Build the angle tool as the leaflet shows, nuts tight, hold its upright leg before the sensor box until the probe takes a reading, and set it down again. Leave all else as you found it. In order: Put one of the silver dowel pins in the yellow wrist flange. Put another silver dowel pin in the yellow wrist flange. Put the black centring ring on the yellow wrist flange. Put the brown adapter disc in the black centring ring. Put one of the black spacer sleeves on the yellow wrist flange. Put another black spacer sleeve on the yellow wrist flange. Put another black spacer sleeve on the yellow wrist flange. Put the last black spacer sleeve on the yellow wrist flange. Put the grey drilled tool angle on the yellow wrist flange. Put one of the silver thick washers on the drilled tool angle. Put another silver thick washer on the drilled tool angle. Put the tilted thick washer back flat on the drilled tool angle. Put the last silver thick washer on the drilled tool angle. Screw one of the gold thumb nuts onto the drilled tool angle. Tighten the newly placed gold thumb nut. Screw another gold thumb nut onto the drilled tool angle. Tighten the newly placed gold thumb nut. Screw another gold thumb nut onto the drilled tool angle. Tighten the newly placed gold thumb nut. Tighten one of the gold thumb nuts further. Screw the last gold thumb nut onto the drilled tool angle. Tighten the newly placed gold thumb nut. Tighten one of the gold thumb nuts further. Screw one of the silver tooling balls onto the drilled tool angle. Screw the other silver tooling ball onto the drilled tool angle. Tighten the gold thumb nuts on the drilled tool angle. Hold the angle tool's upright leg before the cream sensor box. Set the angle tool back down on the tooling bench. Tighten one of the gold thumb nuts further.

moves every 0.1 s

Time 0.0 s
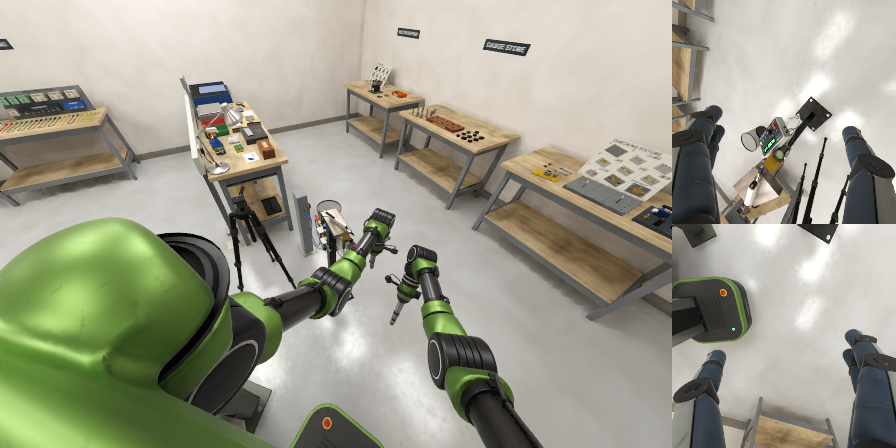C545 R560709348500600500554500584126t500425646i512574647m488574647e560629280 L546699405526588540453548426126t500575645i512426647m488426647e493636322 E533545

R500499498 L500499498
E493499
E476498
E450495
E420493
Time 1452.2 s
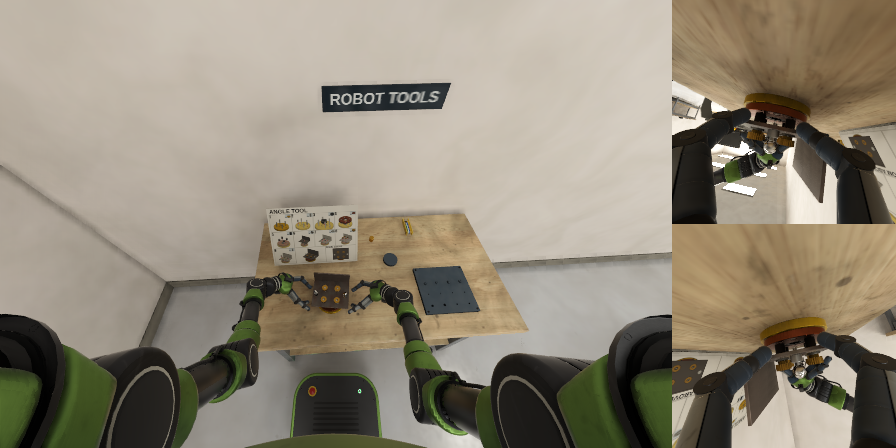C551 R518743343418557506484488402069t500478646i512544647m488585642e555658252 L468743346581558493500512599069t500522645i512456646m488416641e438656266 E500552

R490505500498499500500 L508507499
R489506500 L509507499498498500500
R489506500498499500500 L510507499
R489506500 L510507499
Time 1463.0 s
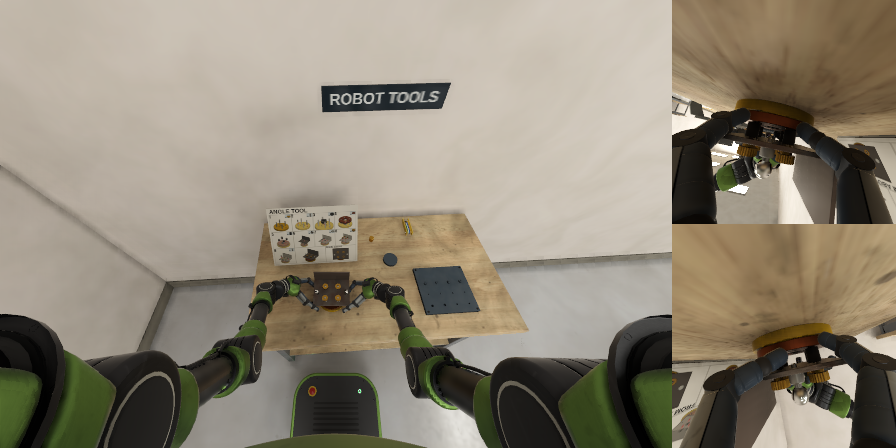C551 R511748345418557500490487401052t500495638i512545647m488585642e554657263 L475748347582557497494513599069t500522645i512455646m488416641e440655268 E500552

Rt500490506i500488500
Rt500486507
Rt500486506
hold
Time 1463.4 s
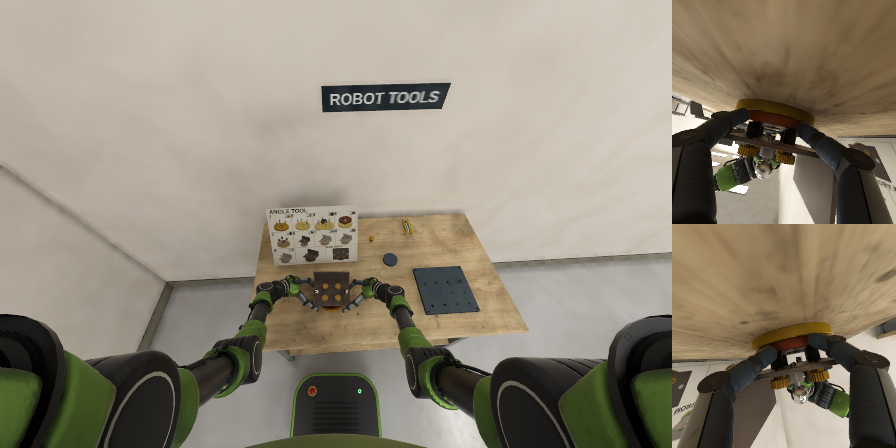C551 R511748346418557501490487401060t500482645i512534647m488585642e554657263 L475748347582557497494513599069t500522645i512455646m488416641e440655268 E500552

hold
hold
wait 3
Lt500498500i500509500
Li500512500
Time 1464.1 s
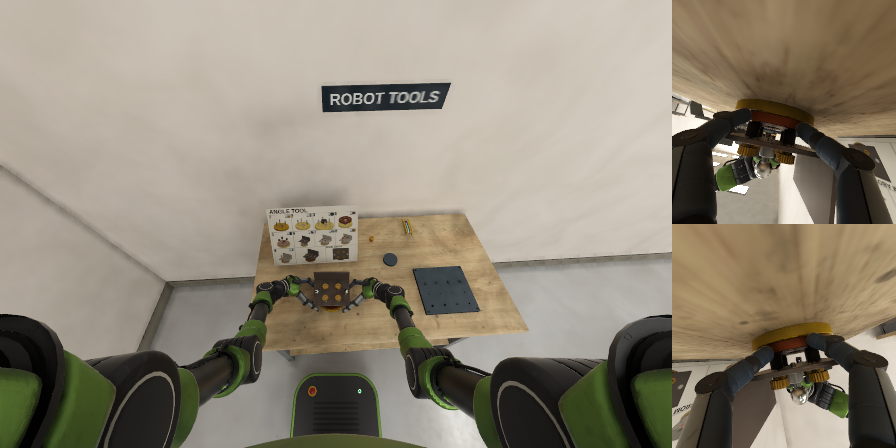C551 R511748346418557501490487401062t500480645i512533647m488585642e554657263 L475748347582557497494513599067t500521645i512460647m488416641e440655268 E500552

Lt500499500
hold
hold
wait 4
R500498500500499500500 L501499498500499500500
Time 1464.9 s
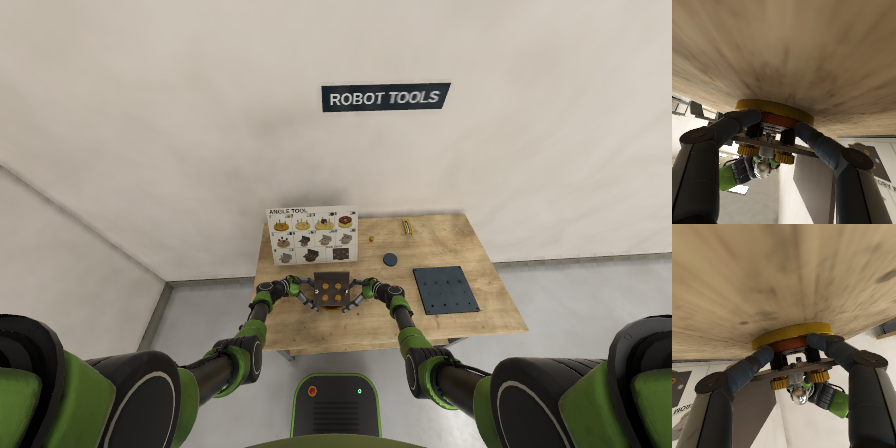C551 R511748346418557501490487401062t500480645i512533647m488585642e554657263 L475748347582557497494513599062t500521645i512467647m488416641e440655268 E500552

R501497501500498500500 L502499498500498500500
R501497502 L503498497501497501500
R500497502500498500500 L503497498501497501500
R499496501 L503497497
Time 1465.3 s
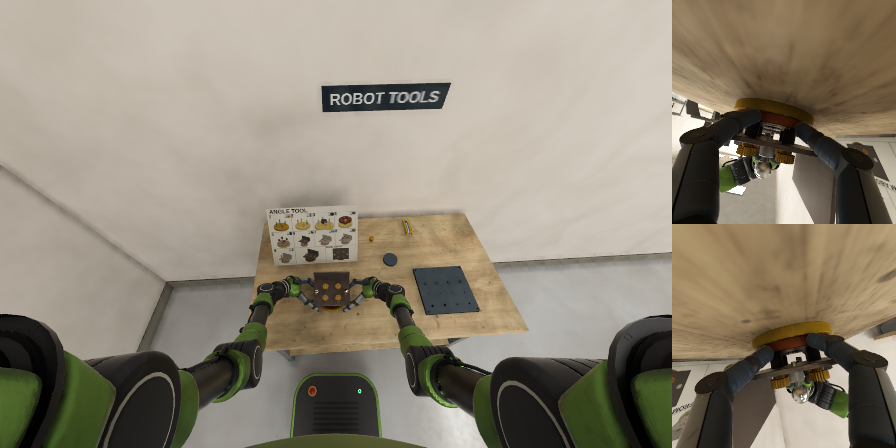C551 R511748346418557499492487401062t500480645i512533647m488585642e554656264 L476748346582557500492513599062t500521645i512467647m488416641e441656265 E500552

R497495500501499499500 L503496499502498500500
R496493499502500499500 L504495499503499500500
R495492498 L504494499
R495490498503500500500 L504493499503500500500
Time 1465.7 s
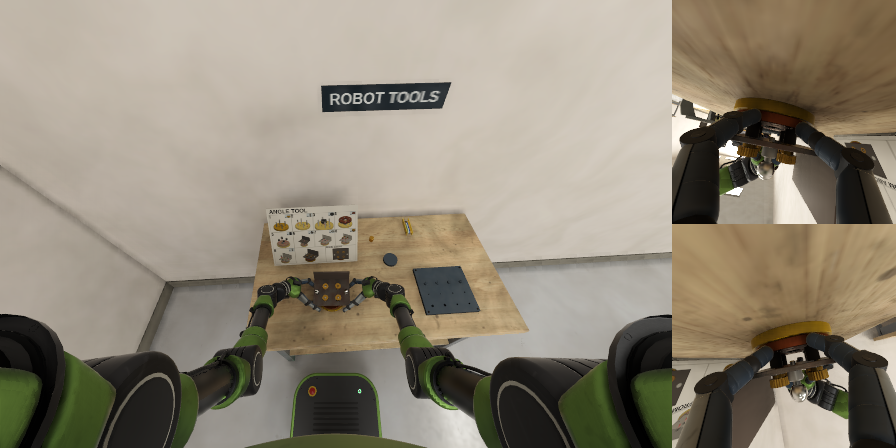C551 R511747345418558499492488401062t500479645i512532646m488585642e554657262 L476748346582558502489511599063t500521645i512467646m488416641e441656262 E500552

R495490499504500500500 L504491499504501500500
R496490499 L504490499
R496491499503501500500 L505490499504500500500
R496491499 L505491499
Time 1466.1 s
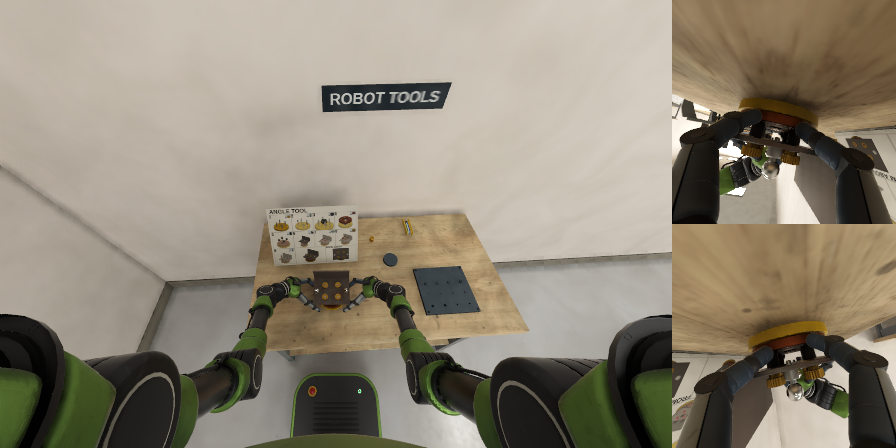C551 R511745345418558501493491401062t500479645i512532646m488585642e555657259 L476746345582557503491508599063t500522645i512468646m488416641e441657260 E500552

R495491499502501500500 L505491499
R495491500 L505492499
R495492500 L505493499
hold
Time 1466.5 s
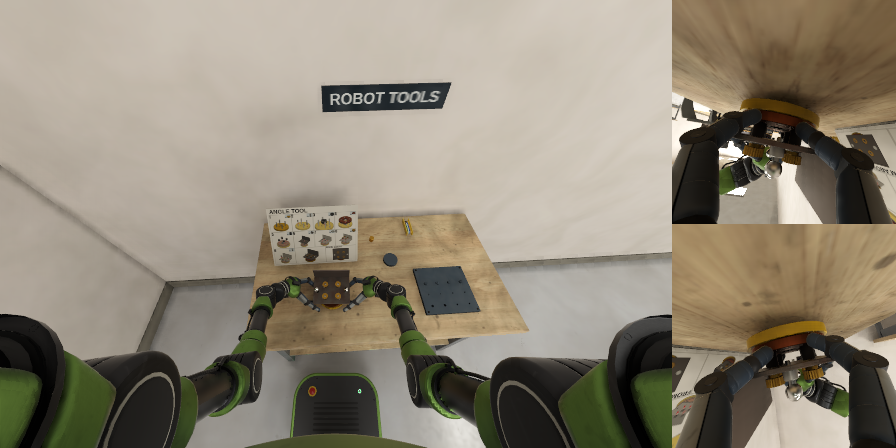C551 R511744345418557501493492401062t500479645i512533646m488585642e554657258 L476745345582557504491507599063t500521645i512468646m488416641e441657259 E500552

hold
hold
hold
hold
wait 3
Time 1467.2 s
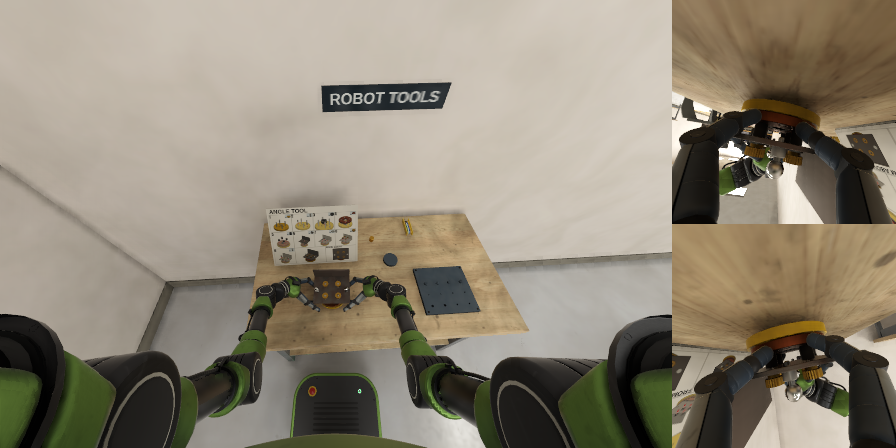C551 R511744345418557501493492401062t500479645i512533646m488585642e554657258 L476745345582557503491507599063t500521645i512468646m488416641e441657258 E500552

hold
hold
hold
hold
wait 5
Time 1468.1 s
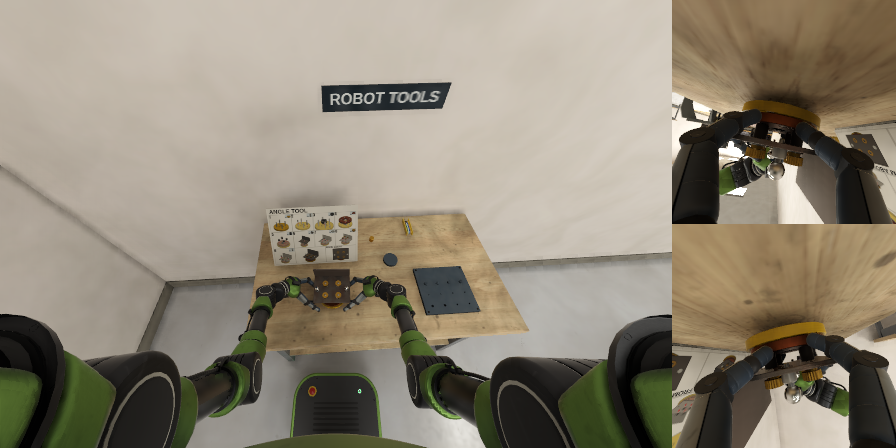C551 R512744346418557501493492401062t500479645i512533646m488585642e554657258 L476745345582557504490507599063t500522646i512468646m488416641e441657258 E500552

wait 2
R495495499502500499500 L505494500502500500500
R495495499503500499500t500500501 L505493500503500500500
R495494499504500499500 L505492500504500500500
R495495498505500499500 L505492499505500500500
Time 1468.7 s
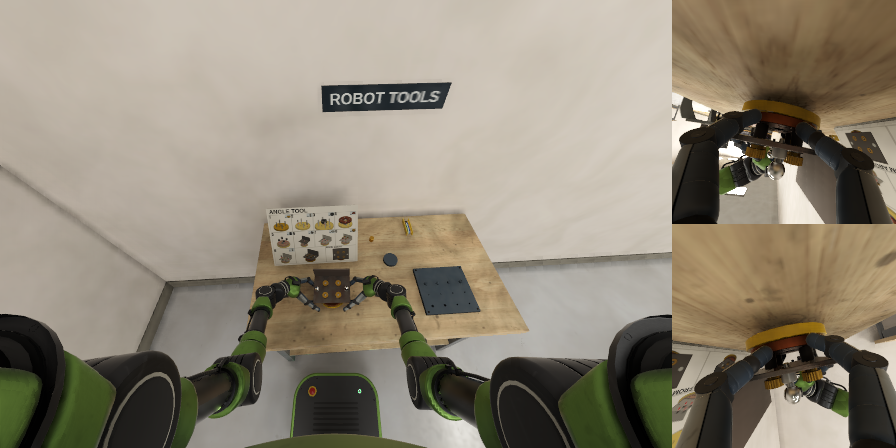C551 R512743346418558502492493401063t500479646i512532646m488585642e554657257 L476744345582557504490506599063t500522645i512468646m488416641e441657258 E500552

R495494498505500500500t500501500 L505492499505500500500
R495493498505500500500 L505491498505499500500
R495493499505500500500 L505491499506499501500
R495493499505500499500 L506491500
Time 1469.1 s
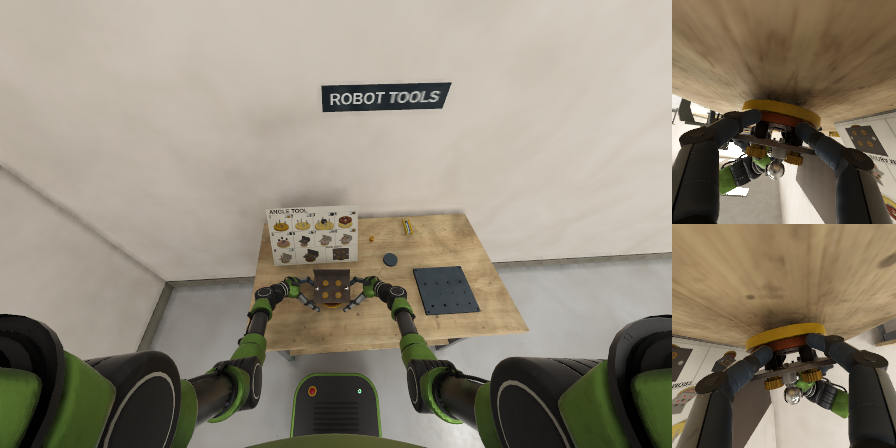C551 R512743345418557505493497400063t500479646i512532646m488585642e554658256 L476743345582557507490502600063t500521645i512468646m488416641e442658255 E500552

R495494499505501499500 L505492500505500500500
R495494499 L505493500504500500500
R494495499503501500500
L505495500
